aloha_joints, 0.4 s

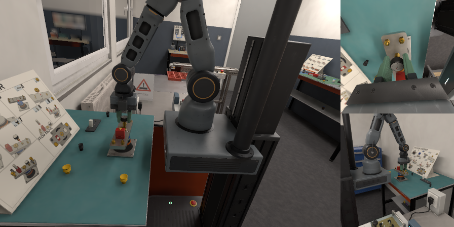R joints 6 13 141 0 26 84, 344 -28 119, 0 0 -100, -100 0 0, 28. Torso joints 552. Base. Camera 234 634 480, -10 -89 -44, -99 6 10
[0.098, 0.225, 2.460, -0.003, 0.459, 1.472, 0.30, 0.552, 0.000, 0.000, 0.000]

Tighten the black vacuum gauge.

[0.097, 0.230, 2.458, 0.000, 0.457, 2.365, 0.00, 0.552, 0.000, 0.000, 0.000]
